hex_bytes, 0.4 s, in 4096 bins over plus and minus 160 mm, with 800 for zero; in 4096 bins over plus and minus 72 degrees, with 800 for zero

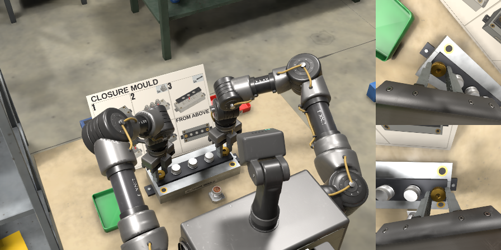R 88 1368 1185, 0 100 0, 78 0 62, 32. L -130 1368 1086, 0 100 0, 63 0 78, 33. Base. Camera 2299, -2 72 69, 100 3 0

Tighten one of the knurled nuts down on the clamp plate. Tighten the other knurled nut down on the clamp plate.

7FC7FC80380180083A9448008008008007FD82D90B800800800
